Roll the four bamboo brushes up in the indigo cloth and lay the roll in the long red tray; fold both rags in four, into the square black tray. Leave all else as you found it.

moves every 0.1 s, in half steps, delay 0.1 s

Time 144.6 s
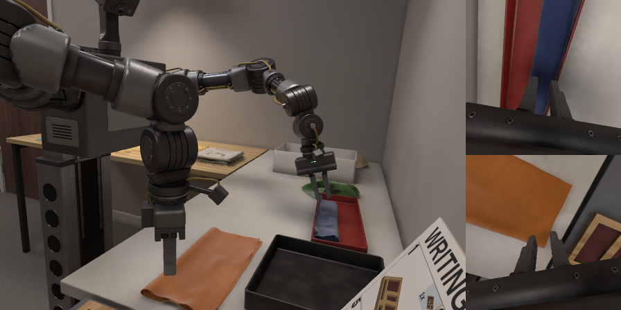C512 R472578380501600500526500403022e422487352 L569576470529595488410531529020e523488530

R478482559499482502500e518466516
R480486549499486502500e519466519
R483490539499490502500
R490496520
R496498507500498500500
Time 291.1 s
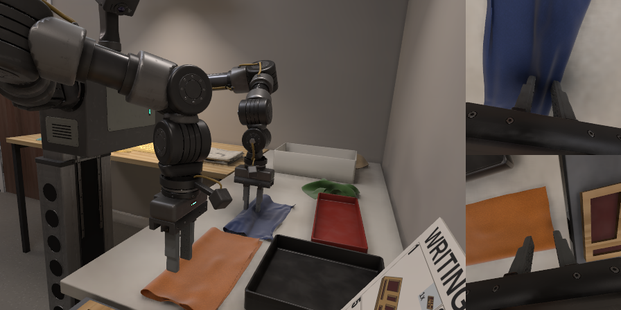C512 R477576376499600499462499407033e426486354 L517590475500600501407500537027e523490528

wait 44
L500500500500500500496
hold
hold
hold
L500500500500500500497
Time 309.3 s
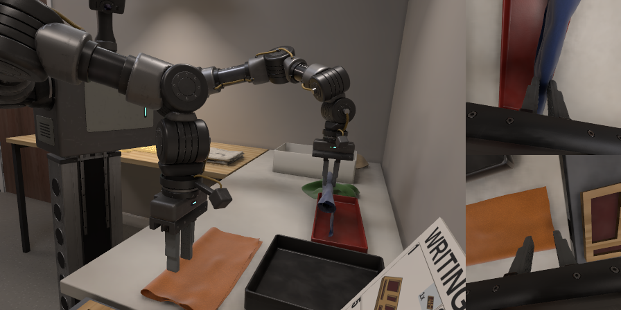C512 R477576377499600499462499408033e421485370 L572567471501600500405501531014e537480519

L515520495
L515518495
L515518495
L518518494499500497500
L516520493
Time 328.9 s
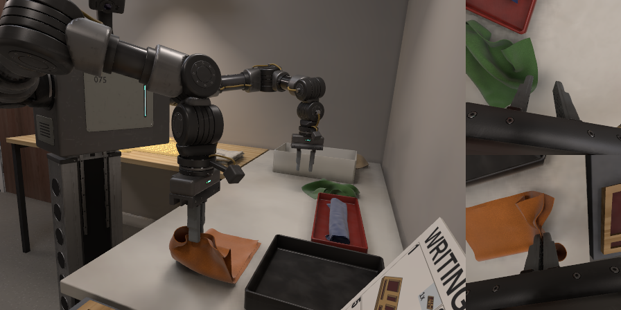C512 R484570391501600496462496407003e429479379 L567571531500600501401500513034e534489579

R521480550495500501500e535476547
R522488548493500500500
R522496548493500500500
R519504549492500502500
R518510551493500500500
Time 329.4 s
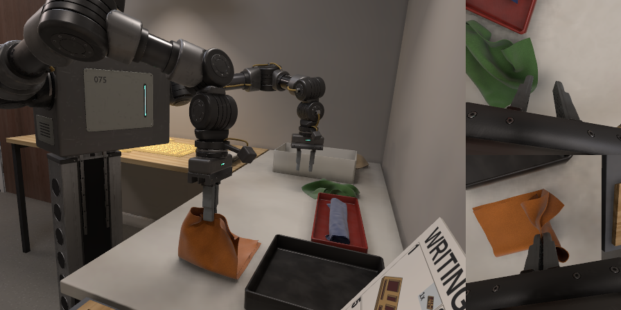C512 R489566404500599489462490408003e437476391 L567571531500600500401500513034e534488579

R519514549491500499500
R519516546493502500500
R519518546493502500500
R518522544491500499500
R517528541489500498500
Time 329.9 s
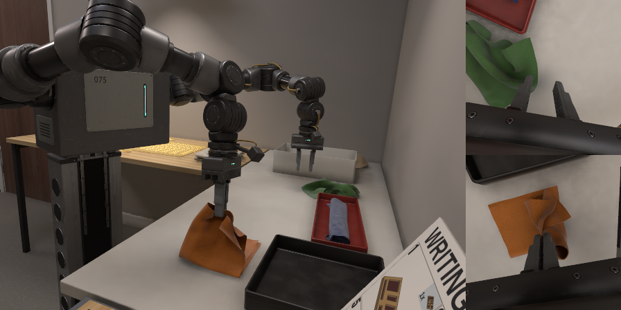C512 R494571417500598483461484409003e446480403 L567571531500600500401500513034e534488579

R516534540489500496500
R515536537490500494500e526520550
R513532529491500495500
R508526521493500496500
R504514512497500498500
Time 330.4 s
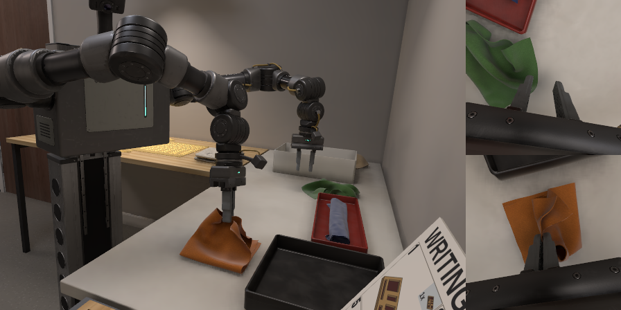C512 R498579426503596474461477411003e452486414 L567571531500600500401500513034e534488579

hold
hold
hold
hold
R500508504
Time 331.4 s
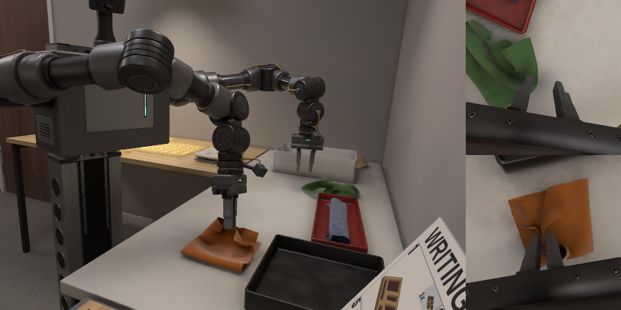C512 R499585430502596472462475411010e454491419 L567571531500600500401500513034e534488579

R503520514500496500500
R504514512500496500503
R504506509
R501502505500498500500
R501500503503498499500
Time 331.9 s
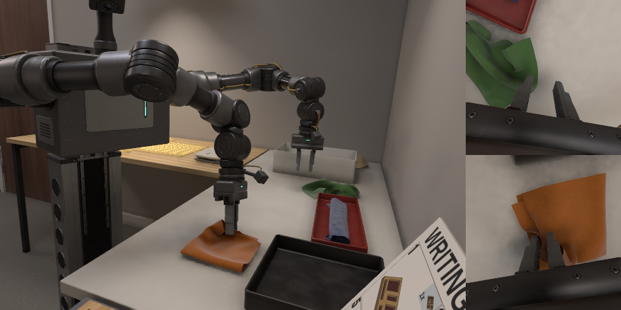C512 R500589433503596472464475410013e455494421 L567571531500600500401500513034e534488579

R501500503504498500505
R501500503504498500500
R500498504505496499500
R501498505505496499500
R501498505507496500500
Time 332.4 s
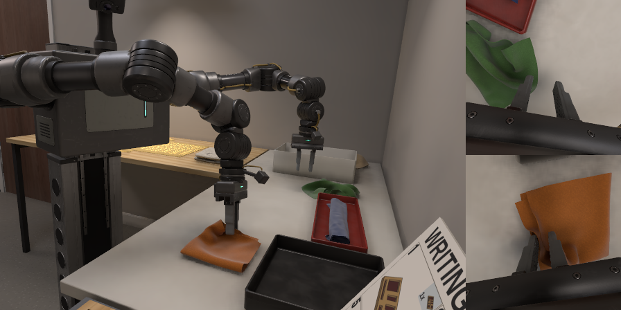C512 R501589434504597476466479408018e454493419 L567571531500600500401500513034e534488579

R503500507507496500500
R505500508508496498505
R504500512508494498500
R505500515510494499500
R506500520510494499497
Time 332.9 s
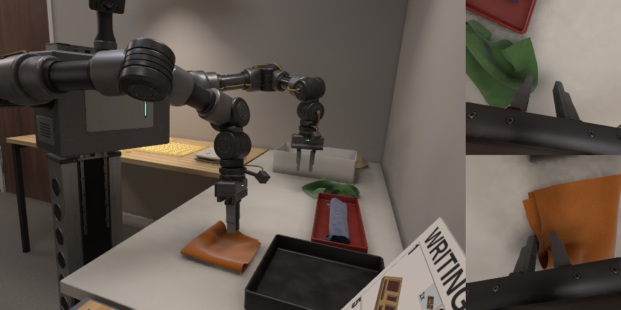C512 R502589436506598483470486406023e454493416 L567571531500600500401500513034e534488579

R506502520511492497500
R506502520511492497500e496512484
R507502516508492498500e496516484
R506502513508492498500
R503500514508492498500
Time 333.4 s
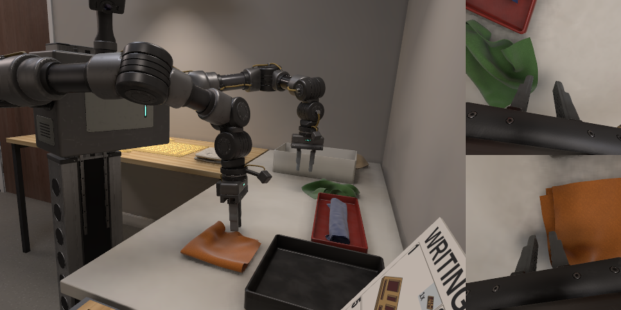C512 R504590441508599492477494403020e453496413 L567571531500600500401500513034e534488579

R504494512507494497500
R504486509504492498500
R503476507504492498500
R503468507505492499500
R503464507505492499500
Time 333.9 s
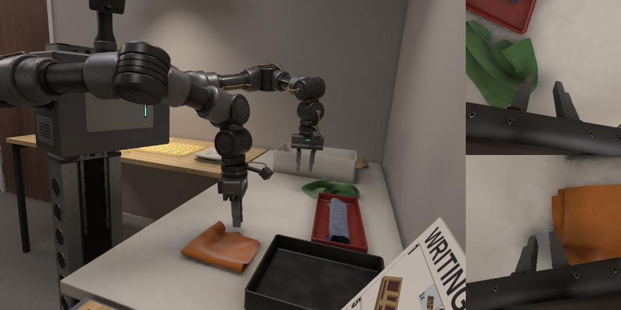C512 R505586443510599498483500401020e452494411 L567571531500600500401500513034e534488579

R501462505504492498500
R500468504503492499500
R501474505503494499500
hold
hold
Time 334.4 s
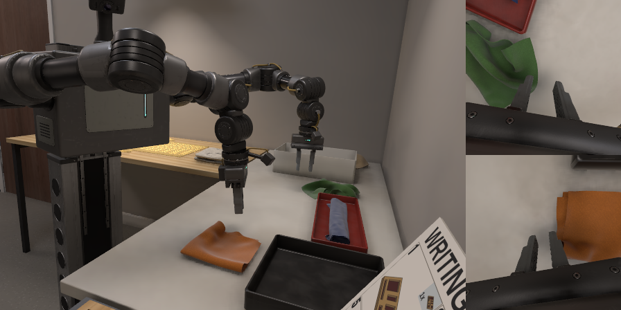C512 R505578445512599502490503401020e451489410 L567571531500600500401500513034e534488579

R500500500
hold
R499500497500500500504
R496506488500504500500
R492512474502508501500
R490518462502510504500
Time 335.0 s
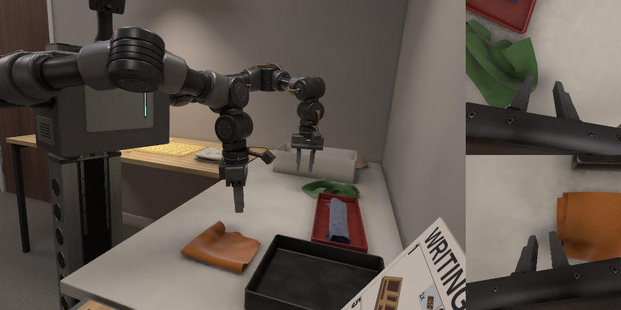C512 R505579444511599502488503401024e450490407 L567571531500600500401500513034e534488579

R489520456502510504500
R487524459502510504500e489510472
R488526465502508504500
R491528476501506503500
R491532483
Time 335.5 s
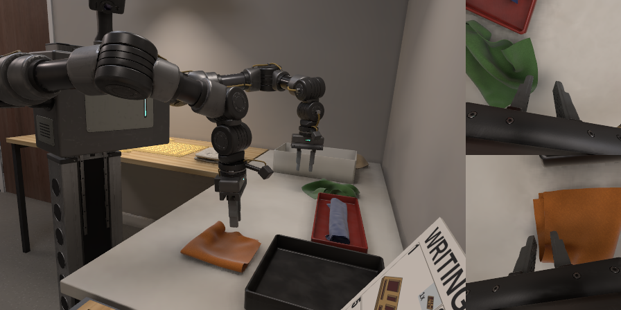C512 R502585434508600503480505402024e448494401 L567571531500600500401500513034e534488579

R489530491502504501500
R489524496502502501505
R486512496502502501500
R482504499
R478500501499502502500
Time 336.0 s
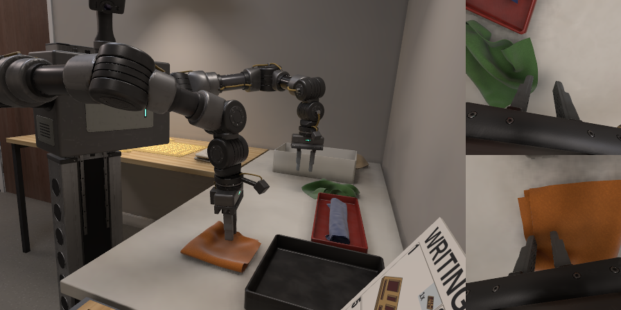C512 R499591432507600504477506403029e446498398 L567571531500600500401500513034e534488579

R474500505501502503500
R471500506
R468500506
R467500508499502502497
R468500511501502503515
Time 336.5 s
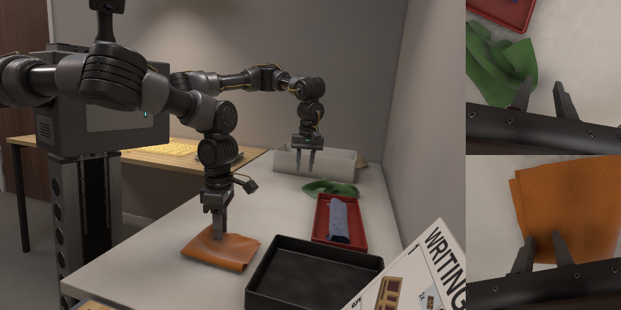C512 R492591433506600504476506403029e444498394 L567571531500600500401500513034e534488579

R468500511
R468498506e490494485
R471498506e494492491
R475498506502500501505
R479500504501502503500
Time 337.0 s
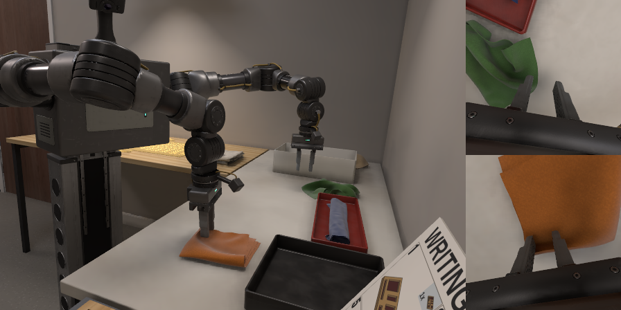C512 R484591435505600504475506403029e442497391 L567571531500600500401500513034e534488579

R486498501
R489490498502502501497
R490480497
R491470495
R492464493499502502503
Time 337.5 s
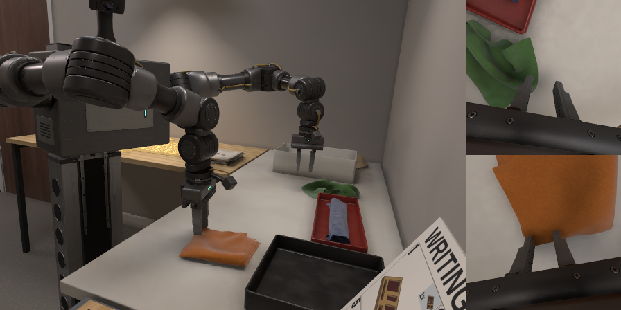C512 R481588435504600505474506404031e440495389 L567571531500600500401500513034e534488579

R492464493
R494468491501502503504
R497476486
R498484480502504501500
R503488472
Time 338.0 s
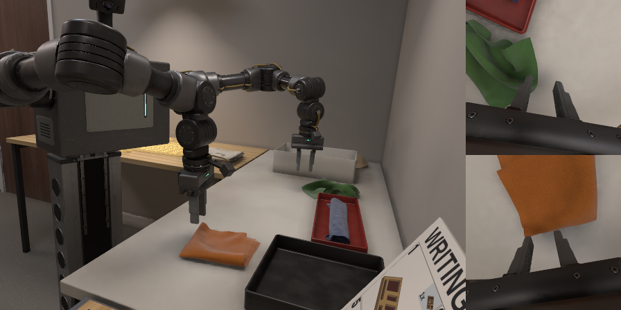C512 R479580433503600505472506404035e438490386 L567571531500600500401500513034e534488579

R507488462500504500500
R512488453499504502500
R513488447499506502505
R514490443500506500500e483488482
R514492443500504500503e483490482
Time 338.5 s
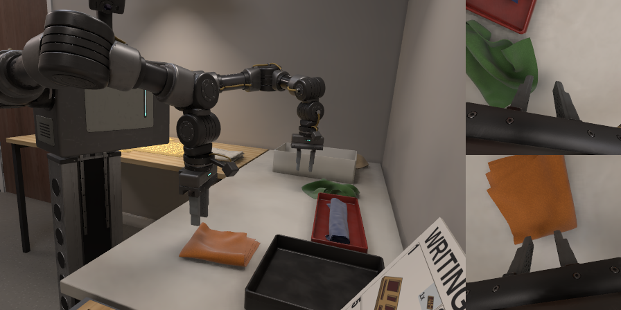C512 R482577421503600505468506406035e434488382 L567571531500600500401500513034e534488579

R514492443502504501500e485490486
R512492444502506501500
R512492449
R512494453499504502500
R509494461
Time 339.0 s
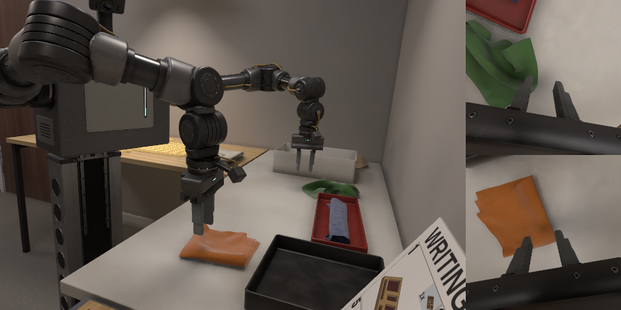C512 R485575407502600506464507407038e431486379 L567571531500600500401500513034e534488579

R508496472498502499505
R505498484
hold
R500500500500500500497
hold
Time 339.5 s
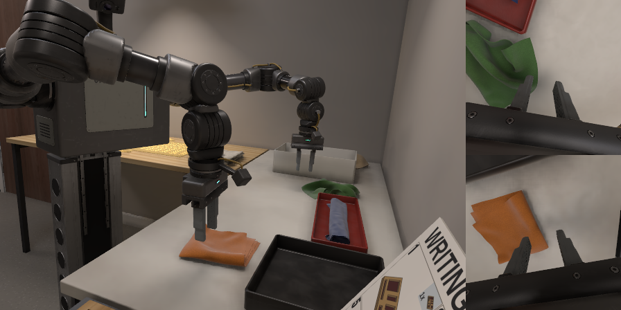C512 R487574402502600506463506407043e430486378 L567571531500600500401500513034e534488579

hold
hold
hold
R507504516500498500493
R515508530497494501486
R524512545496492500500
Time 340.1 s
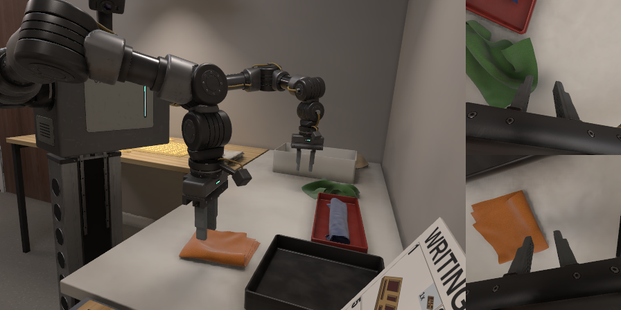C512 R488575404502600506464506407027e433486381 L567571530500600501401500513034e534488579

R529512553494490499493
R529514560494488499500
R529514560494488499492
R529516560496490500500e539506556
R529516557496490500496e536504557
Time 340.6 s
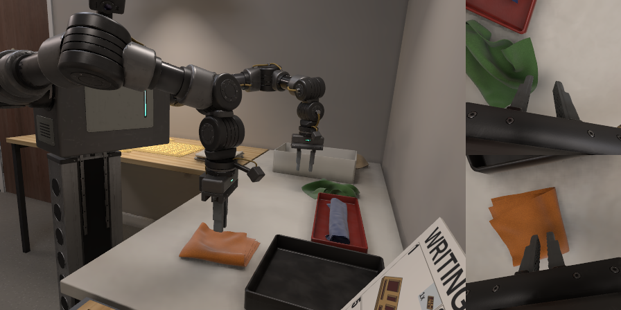C512 R495578418502600501473501404011e443489394 L567571531500600500401500513034e534488579

R524516549496492500500
R520518540497492498500
R517520529498494499500
R513520522500494500500
R510522518
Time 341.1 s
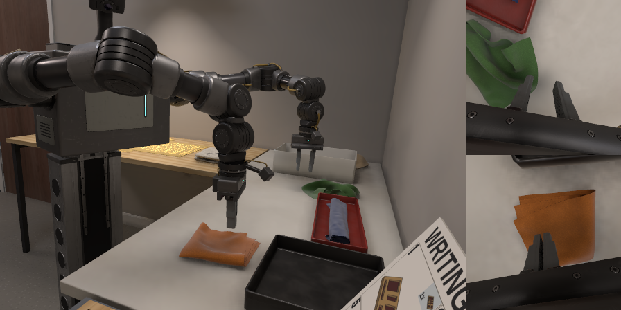C512 R501583429502600498479499402003e449492404 L567571531500600500401500513034e534488579

R511524516500496500500
R509524512
R506522509
R506520501
R507520497
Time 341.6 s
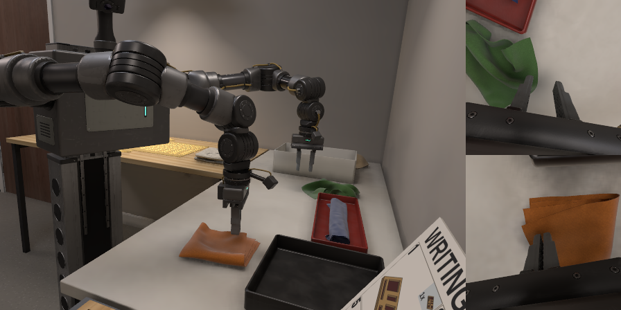C512 R503589432502600498482499402003e451497408 L567571531500600500401500513034e534488579

R505518496
R507514497500502500500
R507506497501504498500
R508502495501504498500
R507500492500504500500
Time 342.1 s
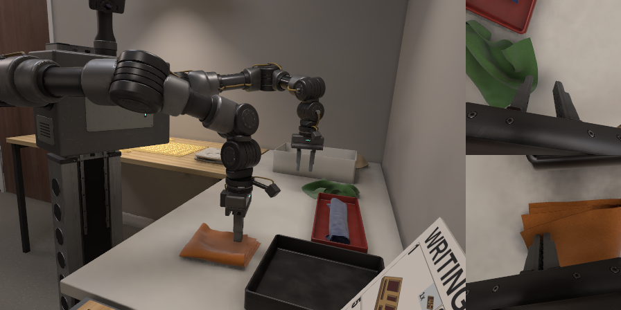C512 R505593431503600498480499402003e452499409 L567571531500600500401500513034e534488579

R509500494500504500500
R509500494500506500500
R508500495500506500500
R506500494500506500500
R507502492498506499500
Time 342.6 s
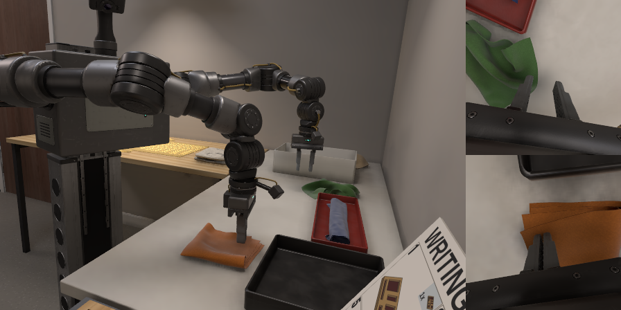C512 R507593430502600499476499403003e452500411 L567571531500600500401500513034e534488579

R507502492
R508502495500504500500
R506502494500506500500
R506500494
R506500494500504500500
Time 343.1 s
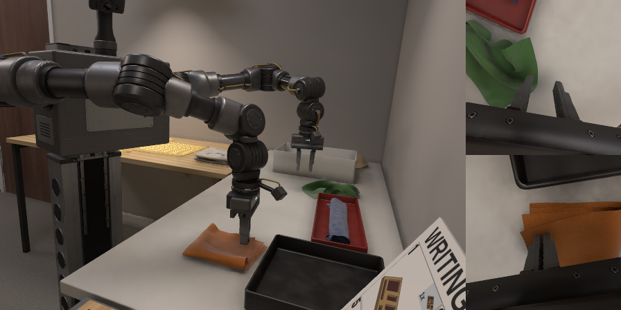C512 R509593428502600498471499404003e453501412 L567571531500600500401500513034e534488579

R508500495500504500500
hold
R503500499500502500500
hold
R501500498
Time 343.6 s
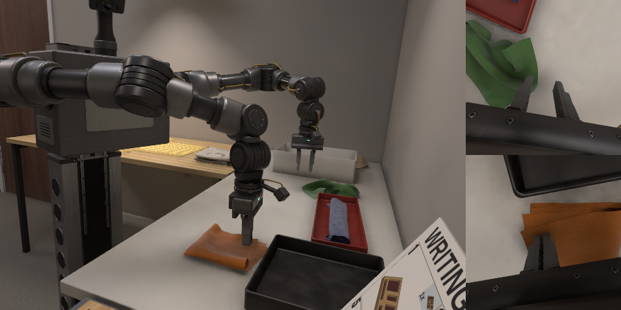C512 R510593428502600498469499405003e453501414 L567571531500600500401500513034e534488579

hold
hold
R501494503501500498506
R503488507502500497512
R504482509504500498500
R504482509504500498505
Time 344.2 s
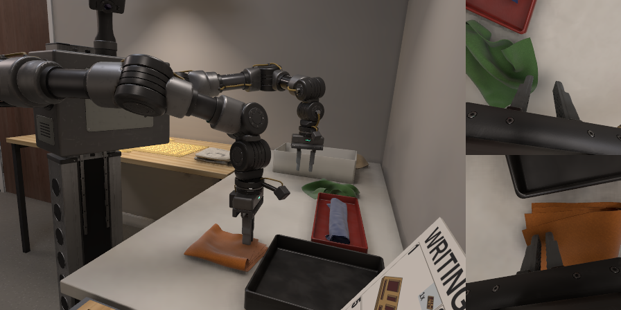C512 R511591428504600499469500405015e453500413 L567571531500600500401500513034e534488579

R504484509504500498500
R505488510502500497505
R505490508502500497500
R503492507
R501494503503500499500
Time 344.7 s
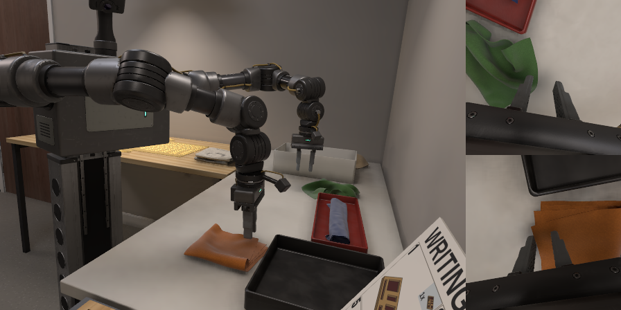C512 R512588431506600502469503405025e453498412 L567571531500600500401500513034e534488579

hold
hold
hold
R498500499 L499500497
R498500496 L500500496 B500500502
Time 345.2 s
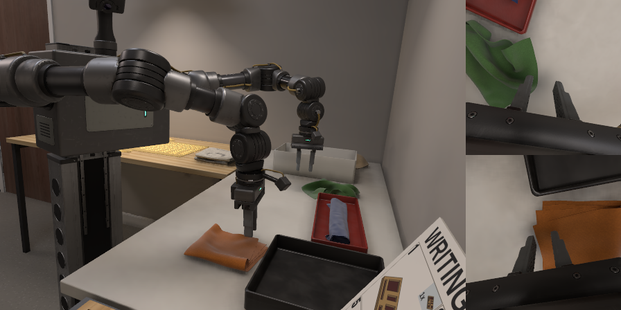C512 R512587431506600503469504405025e452498411 L567571530500600500401500513034e534488579

R497500493 L500498493 B500500505
R497500493500502500500e498490496 L501498491500502500500 B500500508
R495500492e497492493 L502500489 B500500511
R492498490500502500500 L503500483500502500500 B500500513
R490498485500504500500 L503500476500504500500 B500500515
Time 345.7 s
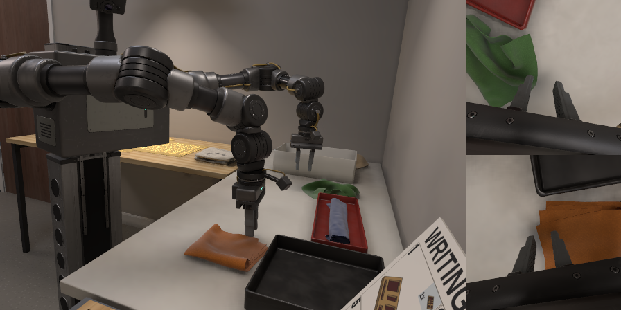C512 R513587433506600503471504405025e455497411 L567571533500600501401500511034e533487580

R487500478500506500500 L502500469500506500500 B500500517
R485500475500506500500 L506498464500506500500 B500500519
R484500472500506500500 L507498462500506500500 B500500521
R483500471500506500500 L507500457500508500500 B500500522
R478500466500508500500 L507500453498508499500 B500500523
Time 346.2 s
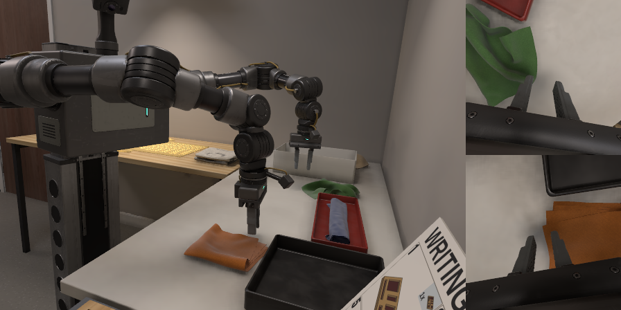C512 R515587435506600503472504404025e459497408 L566571536500600501400500509034e530486582

R478500463500510500500 L509498447498508499500 B500500523
R476500462500510500500 L508498444500508500500 B500500523
R477500461500508500500 L508500444500510500500 B500500523
R477500461500508500500 L508500444500510500500 B500500524
R477500461500510500500e482490461 L508500444500508500500 B500500523
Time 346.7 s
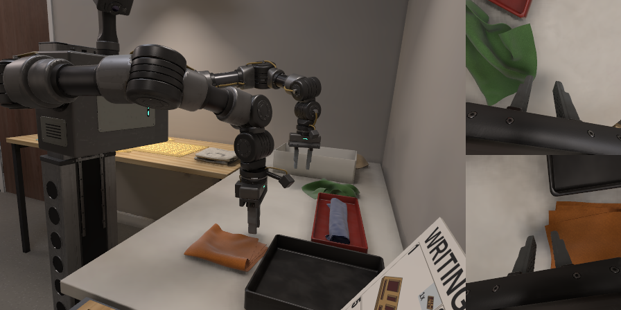C512 R515587435506600503473504404025e463497402 L566571537500600500400500509034e528485581

R476500462500510500500e482492461 L510500445500508500500 B500500522
R477498461499508502500 L510498445500510500500 B500500521
R478500463500508500500 L507498446500510500500e511492451 B500500520
R480500464500508500500 L508500449498508499500e509490454 B500500517
R480500467500508500500 L507500453499508497500e510496457 B500500515
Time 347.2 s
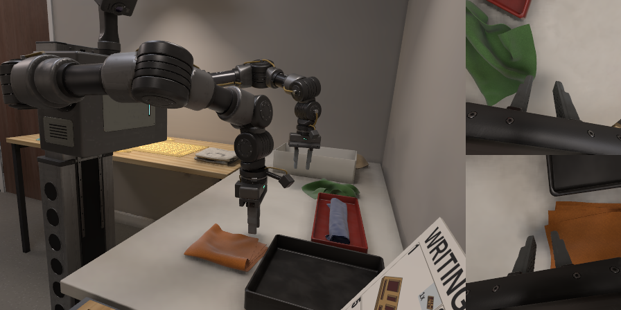C512 R514587435506600502472504404025e466496398 L566571536500600500400500509034e526484578

R483498471500508500500 L507500457500506500500 B500500513
R484498472500506500500 L507500462500506500500 B500500511
R487500476502506501500 L505500468500506500500 B500500509
R488500481 L505498473 B500500506
R490500485500504500500 L503498479500504500500
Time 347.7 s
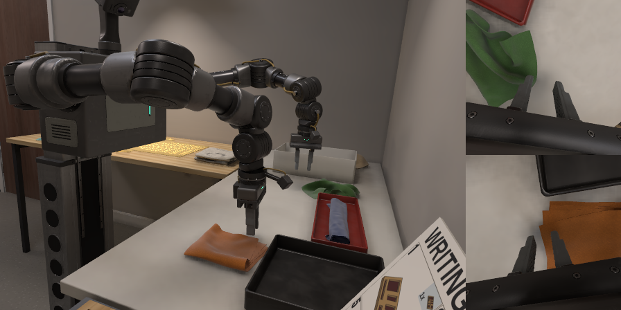C512 R513587433506600503470505405025e466496393 L567571533500600500401500511034e525484574

R493500489 L501500482
R494500491500502500500 L502500485500502500500
R496500495 L502500489
R498500496 L500500496
hold
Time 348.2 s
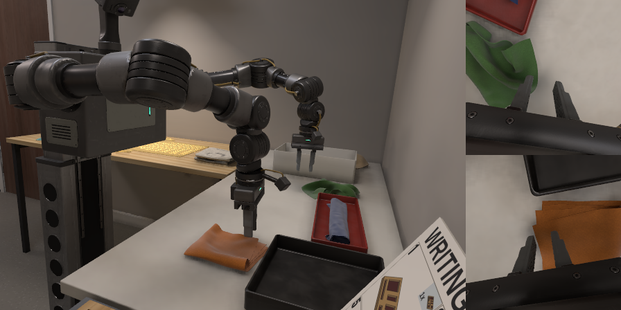C512 R512587431506600503469505405025e465496391 L567571530500600500401500513034e526484571

hold
hold
R503504507498500503500
R504506512496500507500
R507508516497500510500
R508510514497500510500
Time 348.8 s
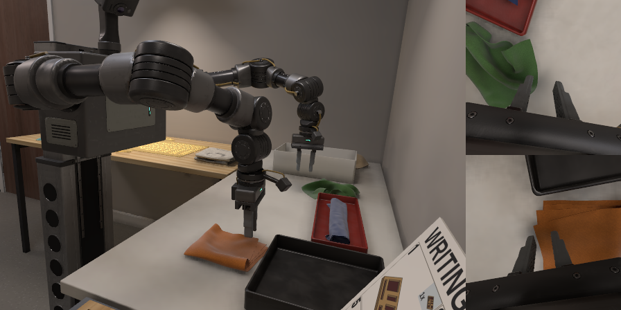C512 R513588432503600501469502405025e468497396 L567571530500600500401500513034e526484571

R504514509
R498516503499500502500
R498516499
R500516500
hold
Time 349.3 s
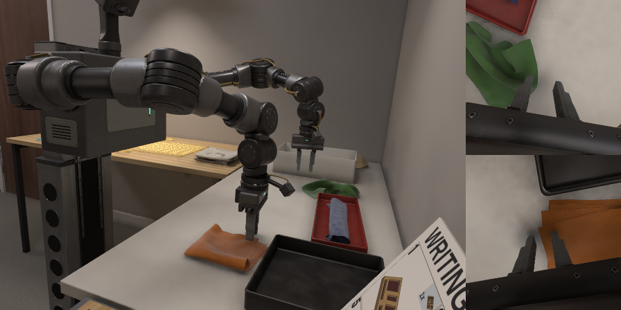C512 R513592434499600500469500405025e470499399 L567571530500600500401500513034e526484571

L500500500
hold
R498500499500500500497
R499500497
R499500497500500500494
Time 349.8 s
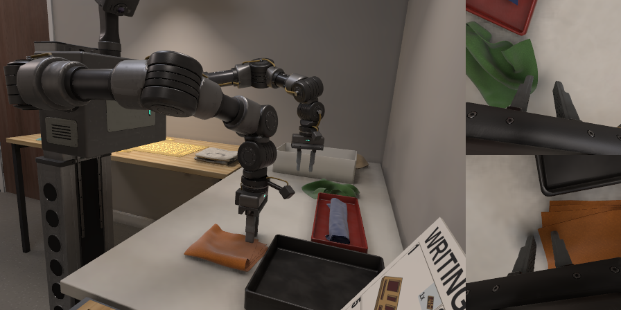C512 R513593434499600500469499405023e470500399 L567571530500600500401500513034e526484571

R499500495
R499500495500500500497
R499500495
R498500496500500500496
R498500496
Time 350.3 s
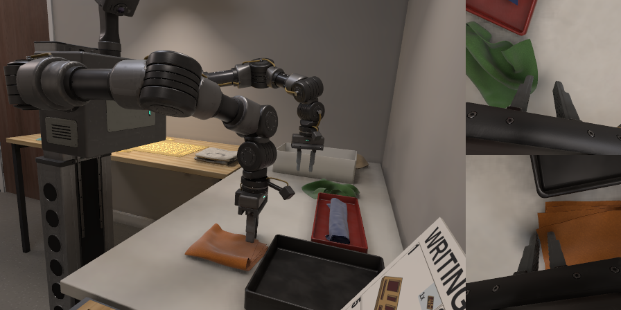C512 R513593432499600500469499405011e469500398 L567571530500600500401500513034e526484571

R500500496500500500497
R500500496
R499502495
R499502497500500500497
hold
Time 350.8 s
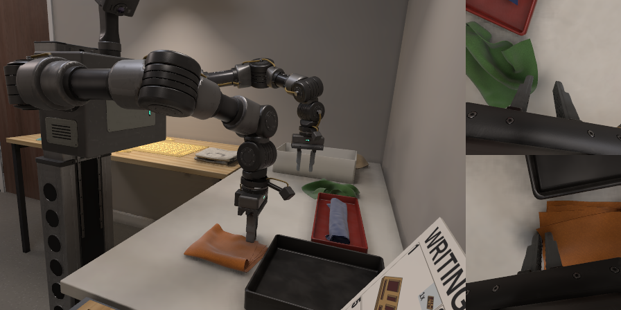C512 R513593432499600500469499405005e469499398 L567571530500600500401500513034e526484571

hold
hold
hold
R500502500500500500490
hold
hold
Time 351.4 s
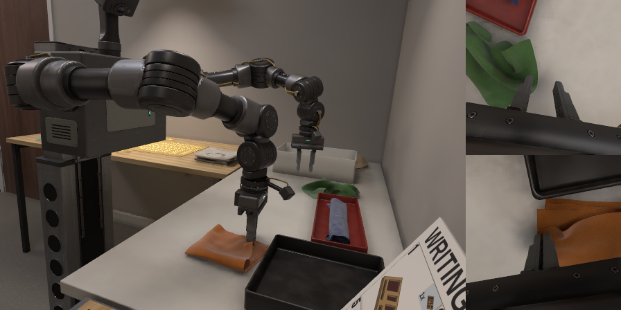C512 R513592431499600500469499405002e469499398 L567571530500600500401500513034e526484571

R500502500
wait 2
R501494498
R500488496498502499500
R500484496499502497500
R500484496499502497500
